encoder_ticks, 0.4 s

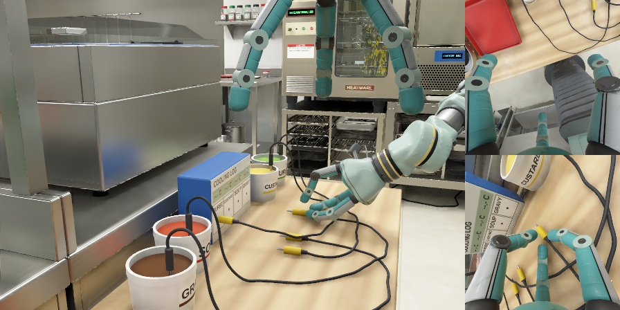R joints 61 69 -86 126 32 -77 -70, 536 -363 24, 81 -13 -57, -57 9 -82, 20, tips 0 -18 147, 15 9 146, -16 9 147. L joints 119 14 -97 75 -104 120 -69, 519 44 288, 0 0 -100, 0 -100 0, 142, tips 0 82 147, 71 -41 147, -71 -41 147. Torso joints 305. Camera 514 453 328, 21 -95 -24, -98 -22 -1
2739,2833,1069,3483,2411,1169,1253,20,0,-18,147,15,9,146,-16,9,147,3399,2203,941,2905,868,3408,1262,142,0,82,147,71,-41,147,-71,-41,147,305

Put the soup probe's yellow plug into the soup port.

2739,2827,1058,3469,2397,1181,1257,20,0,-18,147,15,9,146,-16,9,147,3398,2204,942,2907,868,3406,1264,142,0,82,147,71,-41,147,-71,-41,147,306
